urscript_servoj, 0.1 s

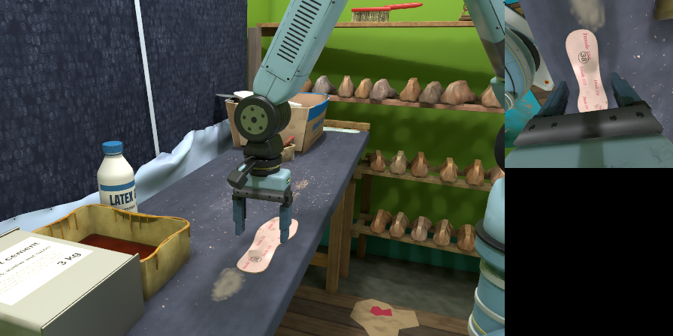R joints -73 27 -17 129 17 26 86, 409 416 42, 0 0 -100, 69 73 0, 78. Camera -236 721 403, 87 -38 -31, -40 -92 0
servoj([-1.2783, 0.4717, -0.2902, 2.2472, 0.3010, 0.4573, 1.5060])
rq_move(42)

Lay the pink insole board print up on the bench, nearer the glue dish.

servoj([-1.2843, 0.4753, -0.2983, 2.2497, 0.3009, 0.4539, 1.5195])
